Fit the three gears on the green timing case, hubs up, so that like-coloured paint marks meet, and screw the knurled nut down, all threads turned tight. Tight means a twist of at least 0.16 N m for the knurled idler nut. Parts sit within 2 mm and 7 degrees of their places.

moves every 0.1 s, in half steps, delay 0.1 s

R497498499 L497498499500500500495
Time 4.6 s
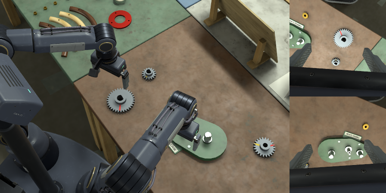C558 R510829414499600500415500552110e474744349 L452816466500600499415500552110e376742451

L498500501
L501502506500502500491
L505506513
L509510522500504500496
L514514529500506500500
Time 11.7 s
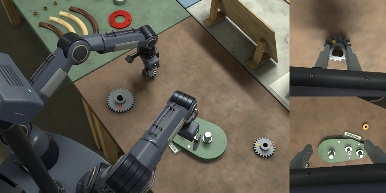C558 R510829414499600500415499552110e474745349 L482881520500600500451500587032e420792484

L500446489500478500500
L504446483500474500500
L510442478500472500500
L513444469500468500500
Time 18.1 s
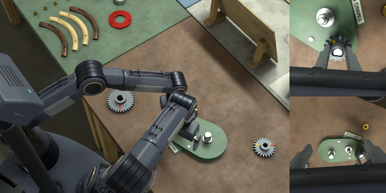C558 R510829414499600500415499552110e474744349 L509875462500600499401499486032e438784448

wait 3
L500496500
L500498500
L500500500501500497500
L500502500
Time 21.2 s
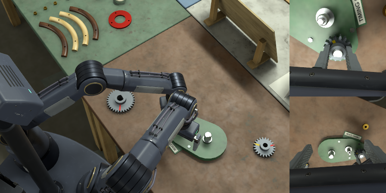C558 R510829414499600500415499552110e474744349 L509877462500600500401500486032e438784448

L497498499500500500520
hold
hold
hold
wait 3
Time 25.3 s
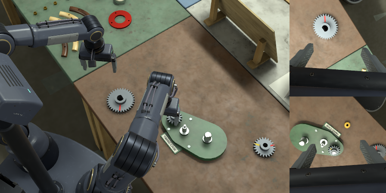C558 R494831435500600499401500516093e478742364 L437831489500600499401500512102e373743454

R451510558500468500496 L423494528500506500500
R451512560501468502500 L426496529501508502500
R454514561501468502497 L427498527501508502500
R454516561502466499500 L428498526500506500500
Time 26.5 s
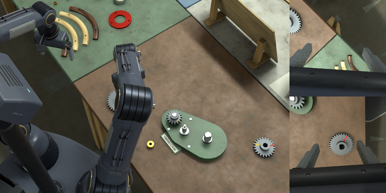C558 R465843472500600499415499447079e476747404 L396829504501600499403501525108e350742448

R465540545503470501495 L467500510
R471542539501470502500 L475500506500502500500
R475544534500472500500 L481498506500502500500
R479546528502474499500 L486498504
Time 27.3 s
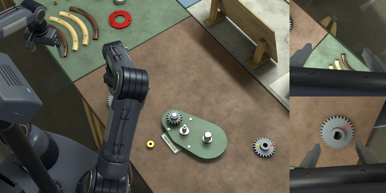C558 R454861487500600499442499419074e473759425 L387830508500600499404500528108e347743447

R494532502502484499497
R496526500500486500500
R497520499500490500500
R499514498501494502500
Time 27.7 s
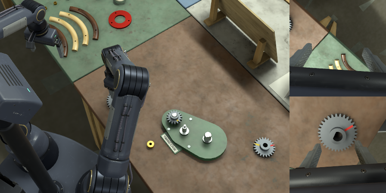C558 R453868488501600499452499412071e473762429 L387830508500600499404500528108e347743447

R499508498501496502500
hold
R499500498
hold
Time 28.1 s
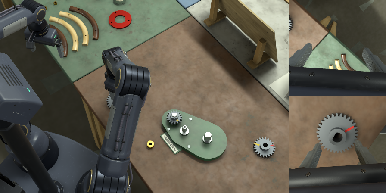C558 R452870489500600499455499411071e474764430 L387830508500600499404500528108e347743447

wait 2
R500498496
L502498495
R500498496
hold
L501500497
R501498497
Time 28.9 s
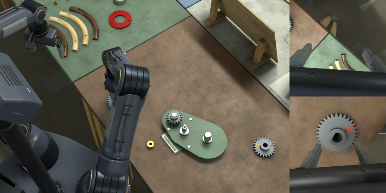C558 R452870488500600499455499411071e474763430 L387830507500600499404500528108e347743446

hold
R501502497
R501508497500500500497
R501516497
R502522499
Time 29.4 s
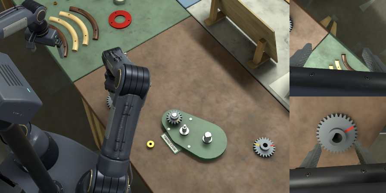C558 R452871488500600499455499411071e474764430 L387830507500600499404500528108e347743447

R502530499
R504534498502500499497
R501534497
R501534497
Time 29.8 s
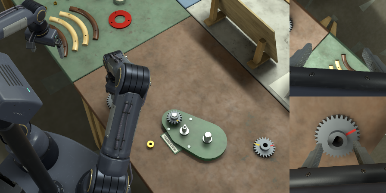C558 R453877488500600499455499411065e474766433 L387830507500600499404500528108e347743447

R500530500
R502526499
R500520500
R499514498
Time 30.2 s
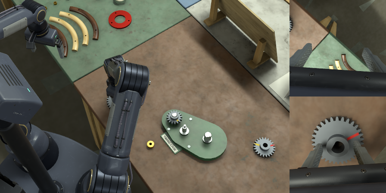C558 R453884489500600499455500411065e473770436 L387830507500600499404500528108e347743447

hold
hold
R501498497500500500460
R501498497500500500460
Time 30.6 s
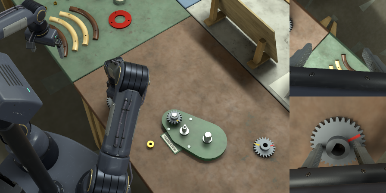C558 R453886489500600500455500411065e473771437 L387830507500600499404500528108e347743447

R501498497500500500460
R499498498500500500460
R499500498500500500490
R499500498500500500490
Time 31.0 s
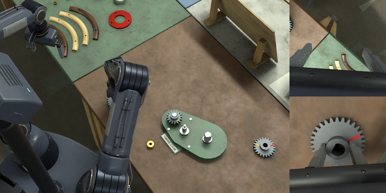C558 R453886489500600499455500411047e473771437 L387830507500600499404500528108e347743447

R499500498500500500490
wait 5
R501496497
R501494497
R500488500
R500480500
R502472499
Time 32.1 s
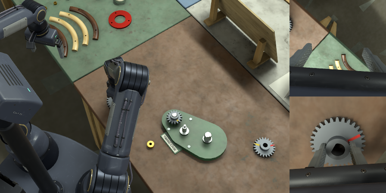C558 R453885489500600499455499411047e473771437 L387830507500600499404500528108e347743447

R503466497
R503458497
R505454496502502499500
R507454495502508499500
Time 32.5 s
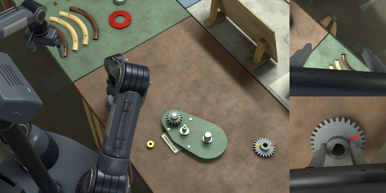C558 R453879488500600499455499411047e473768435 L387830507500600499404500528108e347743446

R510454493500516500500
R516450491500520500500
R519450488500522500500
R522454484500524500500
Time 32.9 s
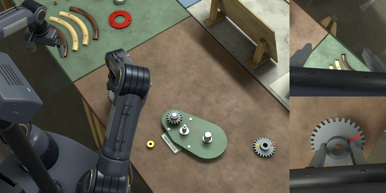C558 R456871487501600499445500416047e474763430 L387830507500600499404500528108e347743446

R523452484500526500500
R531450480500526500500
R536450478500526500500
R542452476502528499500
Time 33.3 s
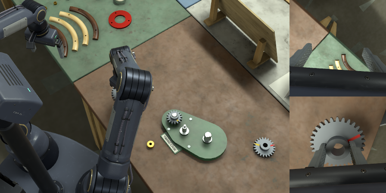C558 R461862484500600499431499428047e475758423 L387830507500600499404500528108e347743446

R544456475502530499500
R547458472500530500500
R548462469500530500500
R549466468500532500500
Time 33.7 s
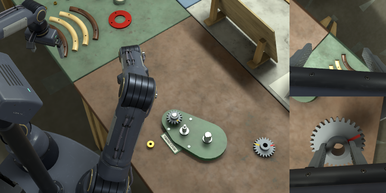C558 R471855479500600499417500444047e478753415 L387830507500600499404500528108e347743446

R552470469500532500500
R557472469500532500500
R561474465500532500500
R559474466500534500500
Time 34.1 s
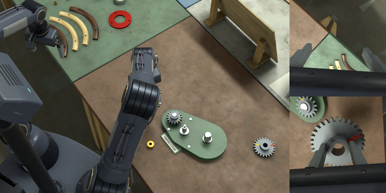C558 R482850473500600499406500465047e480750407 L387830507500600499404500528108e347743446

R559476464500534500500
R559478464502534499500
R561482463502534499500
R561486463500532500500
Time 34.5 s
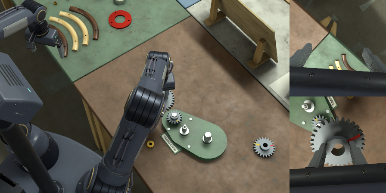C558 R494847466500600500401500489047e483748400 L387830507500600499404500528108e347743446

R559488464500532500500e504496483
R557490465500532500500 L499498498
R555490466499532498500
R555494466499532498500
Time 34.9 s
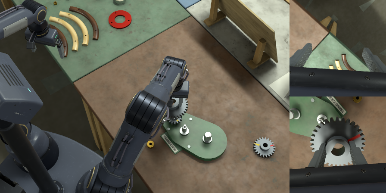C558 R507846459500600500401500512047e484747395 L387830507500600499404500528108e347743447

R556496468500532500500
R555498470500530500500
R552500469500530500500
R548504471502528499500
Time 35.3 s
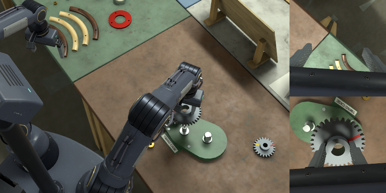C558 R518847452500600499406500534047e486748393 L388830507500600499404500528108e347743447

R548508469502528499500
R545508472500526500500
R541510474500526500500
R538510477499524498500
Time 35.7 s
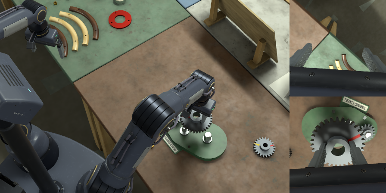C558 R528850447499600500415499552047e489749393 L388830507500600499404500528108e347743446

R536512478499522498500
R533514480500522500500
R529516481500520500500
R520518485500518500500
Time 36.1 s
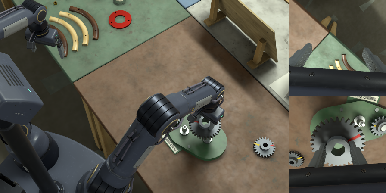C558 R536855443499600500424500565047e492751395 L388830507500600499404500528108e347743446

R517518489500514500500
R511516491500510500500
R508512492502506499500
R503510497
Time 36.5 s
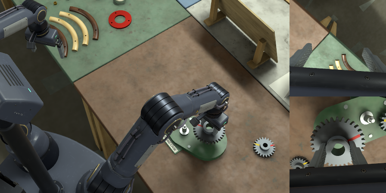C558 R540860440500600500431500572047e495753397 L388830507500600499404500528108e347743446

R501506497
R499502498
R499498498
hold
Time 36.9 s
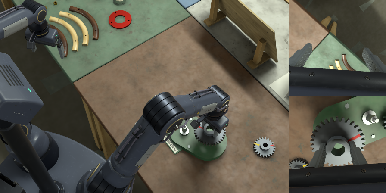C558 R540863440500600500431499572047e496754398 L388830507500600499404500528108e347743446

hold
R497492499
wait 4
R496490500
hold
hold
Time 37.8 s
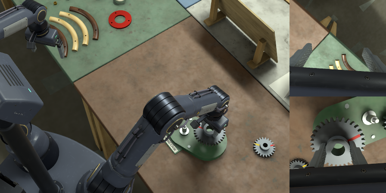C558 R540863440499600500431499572047e496754398 L388830507500600499404500528108e347743446

hold
R499492498500502500500
R497496497
R497498497
R495500498
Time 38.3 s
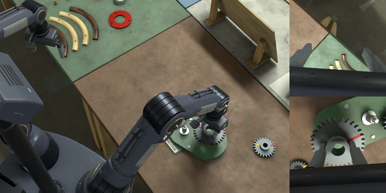C558 R540864440499600500432499573047e496754398 L388830507500600499404500528108e347743446

R497502497
R497502497
R497502499498500501500
R496500500
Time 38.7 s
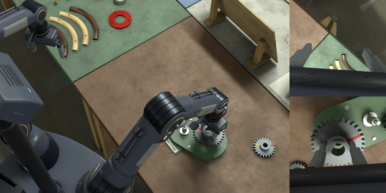C558 R539866440499600500432499573047e496755399 L388830507500600499404500528108e347743446

R497500499
R497498499
R499500498
R497502499
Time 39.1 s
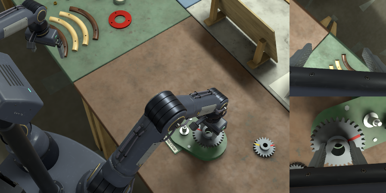C558 R539868440499600499432500573047e497756400 L388830507500600499404500528108e347743446

R499502498
R497500499
R498500496
R497502497
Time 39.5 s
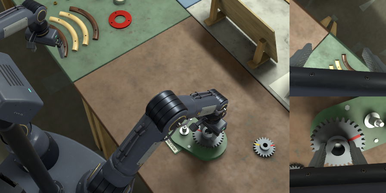C558 R539870440499600500431500573047e498757401 L388830507500600499404500528108e347743446

R497502497
R498502496
R498502496
R498502496
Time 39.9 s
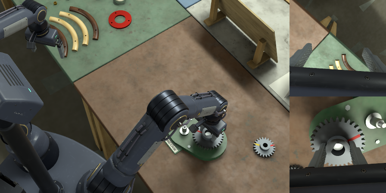C558 R539872440499600500431500573047e498757402 L388830507500600499404500528108e347743446

R498502496
R498500496
R497500497
R497502497
